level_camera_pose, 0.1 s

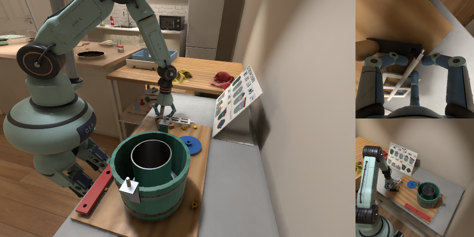R -61 495 732, -8 99 -10, 13 11 99, 32, tips 0 -24 133, 21 12 133, -20 12 132. Base. Camera 1295, 2 56 83, 100 -4 0
R485624433492599490513511599032t500500500i500500500m500500500 B500500500

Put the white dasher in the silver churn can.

R485624433492599490513511599026t500505500i496498500m504498500
